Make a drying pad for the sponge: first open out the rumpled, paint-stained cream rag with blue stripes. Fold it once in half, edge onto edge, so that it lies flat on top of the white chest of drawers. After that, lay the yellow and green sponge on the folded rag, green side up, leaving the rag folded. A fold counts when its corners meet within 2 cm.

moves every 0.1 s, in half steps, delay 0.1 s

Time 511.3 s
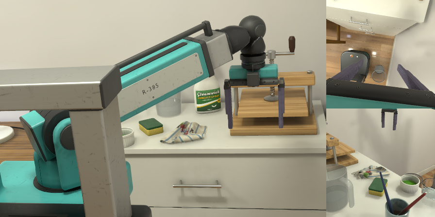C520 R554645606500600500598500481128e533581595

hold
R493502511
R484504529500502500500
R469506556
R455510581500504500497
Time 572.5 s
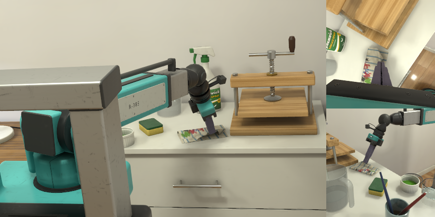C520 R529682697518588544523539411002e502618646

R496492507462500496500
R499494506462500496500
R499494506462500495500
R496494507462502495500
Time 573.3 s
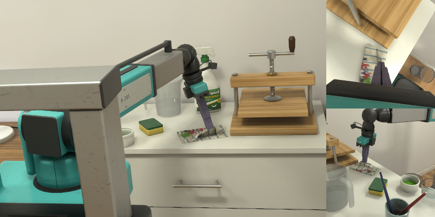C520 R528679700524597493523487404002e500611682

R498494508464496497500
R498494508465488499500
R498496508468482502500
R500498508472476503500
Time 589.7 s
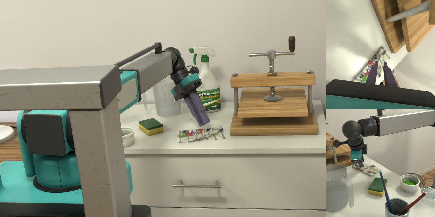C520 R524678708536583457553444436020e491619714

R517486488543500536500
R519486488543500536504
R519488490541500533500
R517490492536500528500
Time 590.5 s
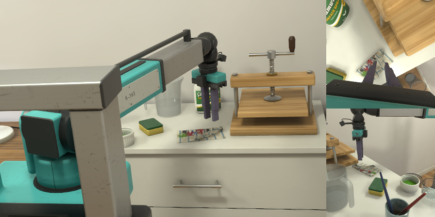C520 R530673705500600501564500423030e517604683

hold
R490512491500504500507
R482522483500506500516
R476526480500508500500
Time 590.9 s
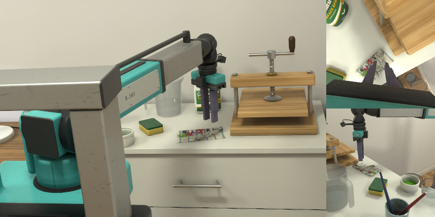C520 R528675704500600501562501422030e516605682

R478528480500508500500
R485530486
R493530494
R498526500
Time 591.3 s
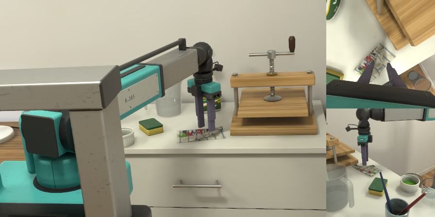C520 R525681700500600501559501419046e512610678

R500522500
R500518498
R500516498
R504510493
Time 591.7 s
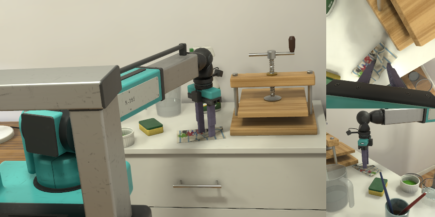C520 R525686700500600501559501419046e512614678

R509504488
R512500485
R513500483
R513500483
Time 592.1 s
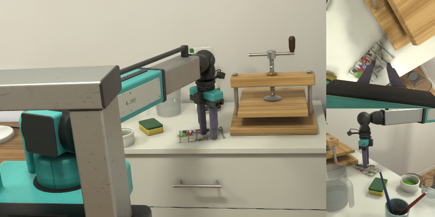C520 R526687697500600501559501419046e513616676

R512500485
R506500491
hold
R500500500
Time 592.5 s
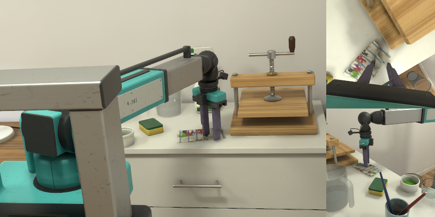C520 R528687695500600501559501419046e515616673

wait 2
R500486500
R500472502500498500500
R501470502500478500500
R502478500500454500496
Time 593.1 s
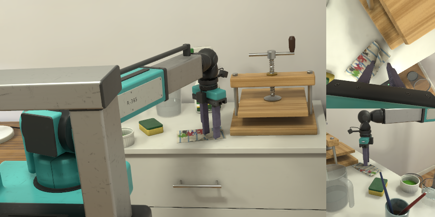C520 R528684695500600501560501420046e515613673

R506486500500434500500
R509490498500422500494
R509494498500416500500
R508498500500416498497
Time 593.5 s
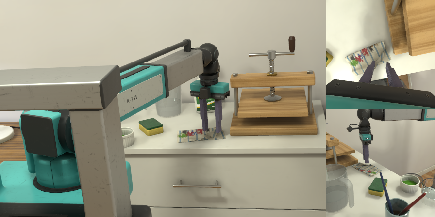C520 R529681695500600501585501447041e516610673

R508504500500416498500
R508510500498416500497
R510514501498418500500
R508514500500426500500
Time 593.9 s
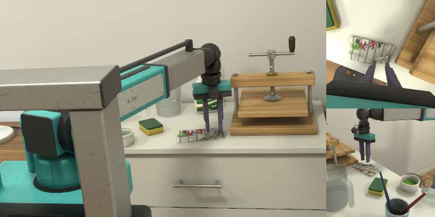C520 R531681695500600500599500515034e518611673

R504508499500454500500
hold
hold
hold
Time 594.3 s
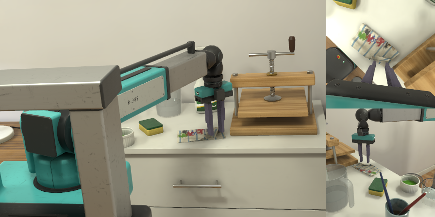C520 R532683695500600500587500548034e519612674

hold
R498508501502500500497
R495514503502500500496
R496516501500500500500
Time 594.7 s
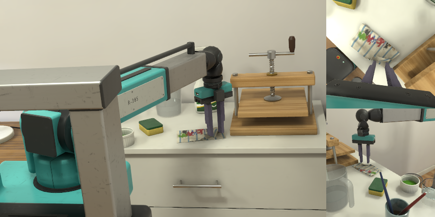C520 R532684695500600500588500548034e519613673

R496514501
R498512501
R500508500
R500504500
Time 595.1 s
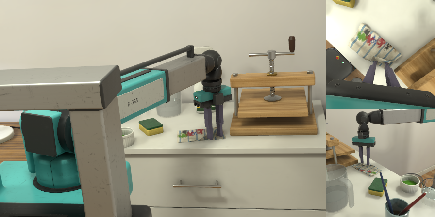C520 R531687695500600500588500548030e518616674

R500502500
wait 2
R500500500500500500490
R500500500500500500490
R500500500500500500490
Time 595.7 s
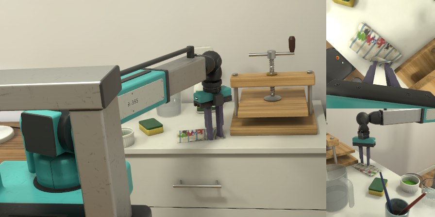C520 R531688695500600500588500548030e518616674

R500500500500500500490
R500500500500500500490
R500500500500500500494
R500500500500500500495
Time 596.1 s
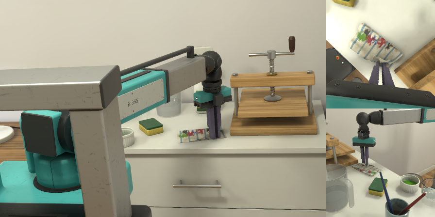C520 R531688695500600500588500548003e518616674

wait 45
R504492499
R509488496
R507490498
hold
